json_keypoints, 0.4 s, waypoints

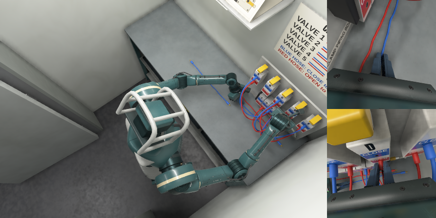R 687 -121 233, 58 14 -80, 25 -97 1, 11. L 596 92 19, 23 -54 -81, -92 -39 0, 6. Base. Camera 104 -274 1393, 1 36 -93, 93 -34 -12
{"right": {"points": [617.5, -138.4, 329.4, 682.9, -106.0, 232.8, 690.8, -136.4, 233.1]}, "left": {"points": [569.0, 156.5, 116.1, 584.3, 86.8, 18.8, 607.8, 96.8, 18.7]}, "base": [0.0, 0.0, 0.000]}

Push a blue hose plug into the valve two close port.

{"right": {"points": [615.7, -138.3, 329.9, 681.9, -111.0, 233.1, 687.1, -130.9, 233.3]}, "left": {"points": [536.4, 309.0, 118.1, 546.6, 238.3, 20.7, 571.5, 246.9, 20.7]}, "base": [0.2, 0.0, 0.000]}
